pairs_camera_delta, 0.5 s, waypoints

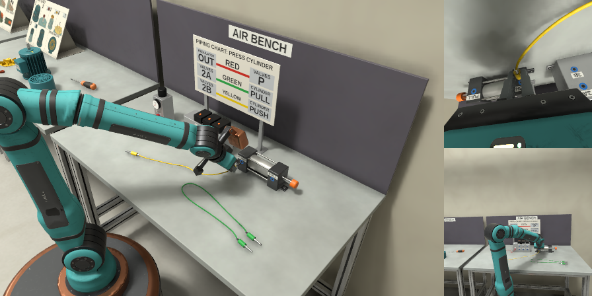R 33 69 1328, 40 40 83, -73 -41 55, 13. Camera 893, 1 -81 -59

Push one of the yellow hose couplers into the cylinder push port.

position x=+20 y=-12 z=+16 rotation rx=+0.3 ry=+0.1 rz=-0.3 grip=-13
